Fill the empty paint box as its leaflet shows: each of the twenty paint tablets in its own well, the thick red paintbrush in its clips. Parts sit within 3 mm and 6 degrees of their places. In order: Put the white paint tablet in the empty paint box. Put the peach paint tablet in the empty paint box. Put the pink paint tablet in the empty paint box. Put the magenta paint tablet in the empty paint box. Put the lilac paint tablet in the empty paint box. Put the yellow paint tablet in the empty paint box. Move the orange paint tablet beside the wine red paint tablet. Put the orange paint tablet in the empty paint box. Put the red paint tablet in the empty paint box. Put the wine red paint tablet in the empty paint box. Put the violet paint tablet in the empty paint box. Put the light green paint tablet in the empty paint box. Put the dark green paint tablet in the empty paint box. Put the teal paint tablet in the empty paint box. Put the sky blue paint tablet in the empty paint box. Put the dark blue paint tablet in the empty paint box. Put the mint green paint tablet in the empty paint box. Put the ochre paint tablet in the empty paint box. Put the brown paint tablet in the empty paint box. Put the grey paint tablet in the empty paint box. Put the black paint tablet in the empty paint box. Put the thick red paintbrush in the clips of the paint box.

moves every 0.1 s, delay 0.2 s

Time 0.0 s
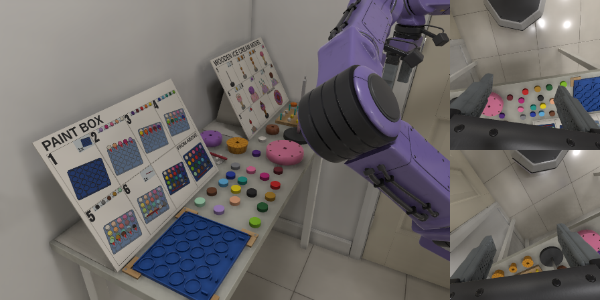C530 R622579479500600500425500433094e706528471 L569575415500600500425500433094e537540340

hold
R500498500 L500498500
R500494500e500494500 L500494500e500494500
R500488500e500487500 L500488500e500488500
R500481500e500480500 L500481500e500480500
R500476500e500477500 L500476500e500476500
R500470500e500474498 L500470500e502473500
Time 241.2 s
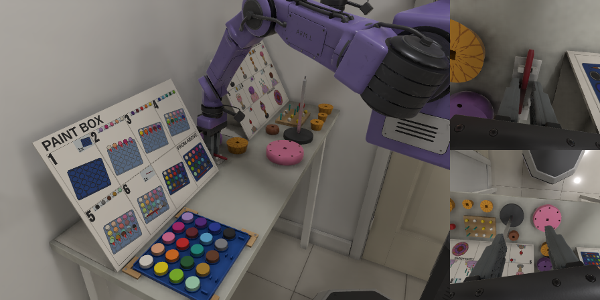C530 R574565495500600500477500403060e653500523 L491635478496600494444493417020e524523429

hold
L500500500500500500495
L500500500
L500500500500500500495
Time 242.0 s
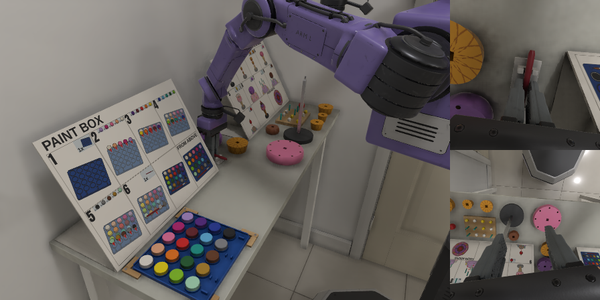C530 R574565495500600500477500403060e653500523 L491636478496600494444493417010e524523429

hold
L500500500500500500497
hold
hold
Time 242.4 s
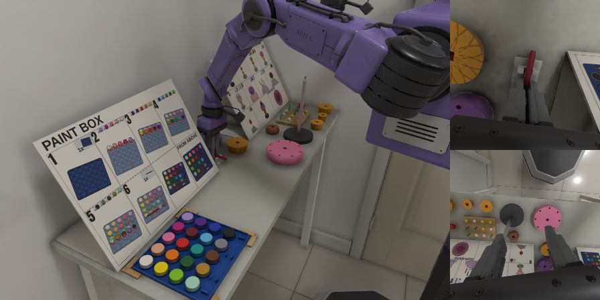C530 R574565495500600500477500403060e653500523 L491635478496600494444493417008e524523429

L501497500
L502494501
L503489501
L504486500
L507483497
L510482495
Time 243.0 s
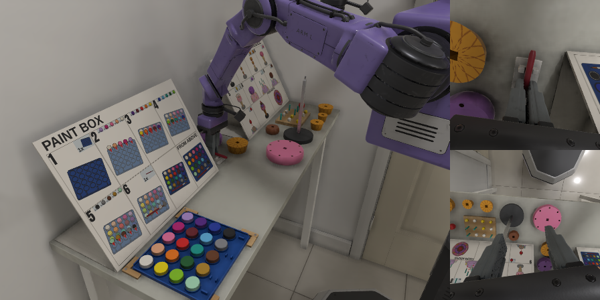C530 R574565495500600500477500403060e653500523 L491634478496600494444493417008e524521429

L515482491
L519484487
L522486481500503499500
L523490477500506499500
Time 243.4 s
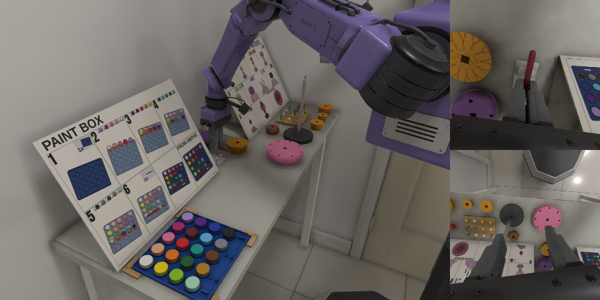C530 R574565495500600500477500403060e653500523 L495627477496600494444493417008e527514427

L522493473500510499500
L521497469500512499500
L518498466500514499500
L516498464500515499500
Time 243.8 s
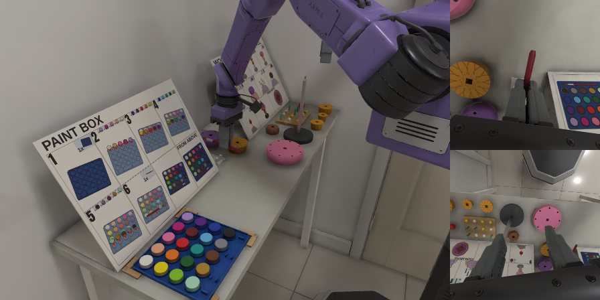C530 R574565495500600500477500403060e653500523 L503623469496600495439493421008e530504424

L514497462500516499500
L513497460499517499500
L511499458499518499500
L508500456500519498500
